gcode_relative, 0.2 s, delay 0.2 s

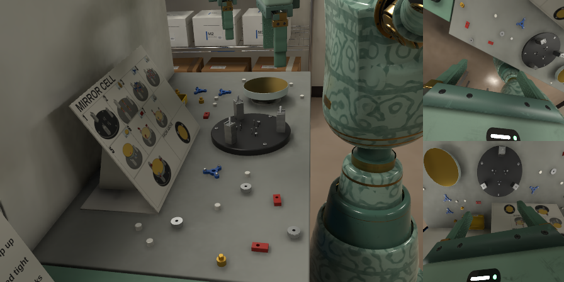R 412 -51 304, 0 0 -100, 1 100 0, 99. L 352 298 343, 0 0 -100, 0 -100 0, 110. Base. Camera 494 1086 587, -1 -88 -48, -100 5 -8

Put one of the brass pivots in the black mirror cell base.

T1 G91 G1 X14.2 Y-37.6 Z-28.3 A0.0 B0.1 C-2.7 S75.0
